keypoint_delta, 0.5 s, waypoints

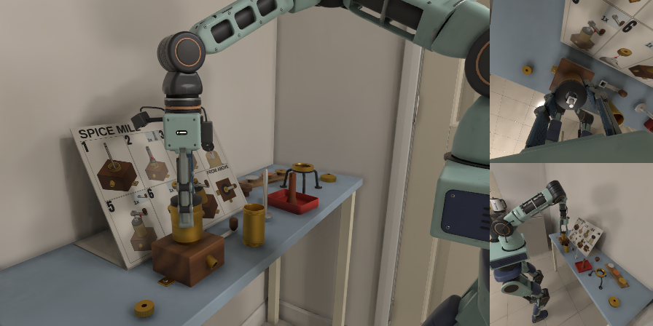R -107 234 601, 0 100 0, -10 0 99, 57. Base. Camera 357, 0 23 97, 100 -1 0

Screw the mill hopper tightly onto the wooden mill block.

R500500501483501508518501490 B500500500
